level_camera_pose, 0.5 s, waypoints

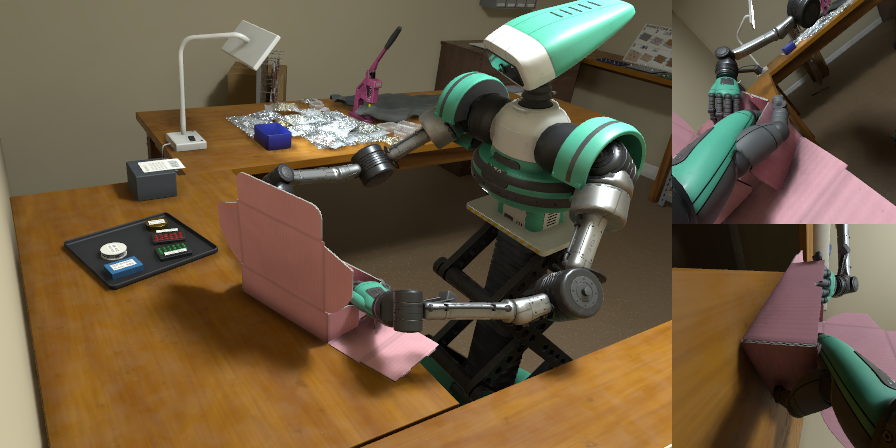R -94 679 1087, -43 72 -54, 74 -5 -67, 14, tips 14 36 122, 21 65 125, 4 65 125, -13 63 122, -27 63 109. L 119 709 966, -11 93 35, 39 37 -85, 0, tips 56 -97 70, 21 -95 125, 9 -97 123, -13 -97 122, -29 -91 109. Base. Camera 1525, 4 46 89, 100 -8 0
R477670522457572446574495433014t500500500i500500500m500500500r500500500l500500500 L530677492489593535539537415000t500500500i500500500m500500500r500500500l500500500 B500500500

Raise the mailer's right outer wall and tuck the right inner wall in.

R475676522456572446575495434001t502508497i500494498m500497499r500498500 L530681491493594533539533414000t485497499i500500501m503511502l500499499
